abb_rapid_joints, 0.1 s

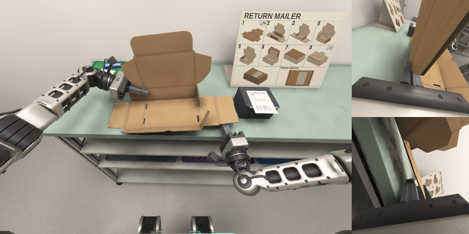R joints 52 48 -119 114 -59 -86 33, 422 -175 22, 99 11 0, 0 0 100, 0. L joints 52 29 -49 51 -54 80 -91, 542 118 67, -4 -95 -31, -100 3 4, 2. Torso joints 427. Base. Head 0 52. Camera 116 0 444, 62 0 -78, 0 -100 0
T_ROB_R: MoveAbsJ [52.1,47.8,-119.4,114.3,-59.0,-86.4,33.1], vmax, fine, tool0;
T_ROB_R: g_MoveTo 0.0;
T_ROB_L: MoveAbsJ [52.1,29.5,-48.9,50.6,-54.2,79.8,-91.1], vmax, fine, tool0;
T_ROB_L: g_MoveTo 2.4;
Set_torso [427.4];
Set_base [0.0,0.0,0.0];
Set_head [-0.1,51.6];

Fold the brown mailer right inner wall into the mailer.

T_ROB_R: MoveAbsJ [52.9,47.8,-117.5,117.9,-56.0,-87.4,29.3], vmax, fine, tool0;
T_ROB_L: MoveAbsJ [52.9,29.8,-51.5,52.6,-58.0,77.1,-88.9], vmax, fine, tool0;
T_ROB_L: g_MoveTo 0.0;
Set_base [0.1,-0.1,0.0];
Set_head [0.0,51.6];
